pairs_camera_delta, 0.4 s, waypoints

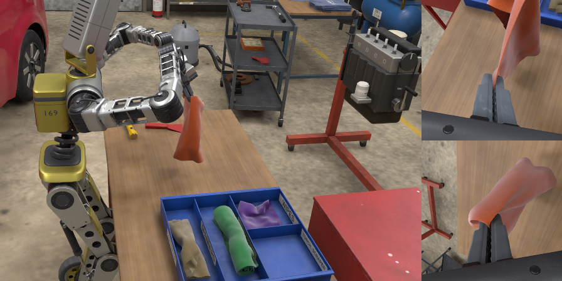R -75 -159 1835, 34 70 63, -74 61 -28, 2. L -111 -212 1979, 39 92 0, -89 37 -26, 2. Base. Camera 1130, 7 -87 -49

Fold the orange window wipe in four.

R: position x=-1 y=+5 z=+3 rotation rx=+5.0 ry=+6.7 rz=+7.3 grip=-1 | L: position x=-6 y=-18 z=-1 rotation rx=+8.9 ry=+6.6 rz=+0.2 grip=+1 | base forward=+0 left=+0 turn_left=+0.0
